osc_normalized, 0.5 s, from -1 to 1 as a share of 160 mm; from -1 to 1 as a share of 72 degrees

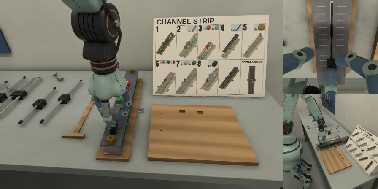R 310 5 72, -1 0 -100, -23 -97 0, 28, tips 0 -35 146, 13 8 147, -13 8 147. Base. Camera -8 -227 404, 76 34 -56, 38 -92 -5

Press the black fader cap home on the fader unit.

[-0.005, 0.001, 0.024, 0.000, 0.000, 0.000, 0.60, 0.000, 0.000, 0.000, 0.000, 0.000, 0.000, 0.001, -0.010, -0.008, 0.000, 0.000, 0.000]
